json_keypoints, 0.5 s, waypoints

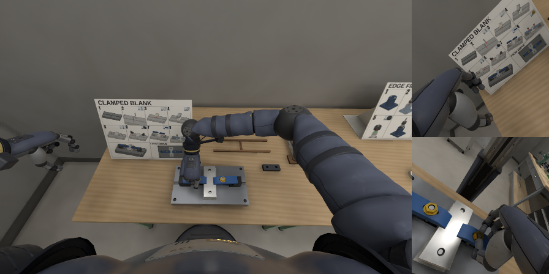R 348 34 82, -2 -2 -100, -100 6 2, 5, tips 18 32 107, 18 60 108, 7 44 66, -10 41 58, -22 41 53. L 351 430 272, 0 0 -100, -98 18 0, 49, tips 15 -15 124, 24 -78 125, 6 -79 125, -10 -40 66, -21 -39 60. Base. Camera 123 -1 680, 59 -1 -80, -1 -100 0
{"right": {"points": [350.7, 35.7, 202.3, 360.5, 32.8, 82.1, 335.9, 34.4, 82.6], "thumb": [17.8, 32.1, 106.5], "index": [18.0, 59.8, 108.3], "middle": [6.6, 43.8, 66.0], "ring": [-10.0, 40.9, 58.2], "little": [-21.6, 40.5, 53.3]}, "left": {"points": [350.5, 430.0, 392.3, 316.8, 435.7, 272.2, 384.6, 423.6, 272.4], "thumb": [14.9, -14.5, 124.4], "index": [23.5, -78.2, 125.4], "middle": [6.4, -78.6, 125.1], "ring": [-9.7, -40.4, 66.1], "little": [-21.4, -38.8, 59.5]}, "base": [0.0, 0.0, 0.000]}

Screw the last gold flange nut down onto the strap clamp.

{"right": {"points": [350.4, 35.5, 202.1, 358.3, 31.7, 82.0, 338.7, 35.7, 82.3], "thumb": [17.7, 37.5, 103.2], "index": [19.2, 52.6, 104.7], "middle": [6.6, 44.8, 63.1], "ring": [-10.0, 41.6, 56.7], "little": [-21.8, 42.1, 51.1]}, "left": {"points": [350.8, 430.0, 392.3, 317.0, 435.7, 272.2, 384.9, 423.3, 272.3], "thumb": [15.0, -14.6, 124.4], "index": [23.4, -78.1, 125.3], "middle": [6.4, -78.4, 125.0], "ring": [-9.7, -40.6, 65.6], "little": [-21.2, -38.6, 59.7]}}
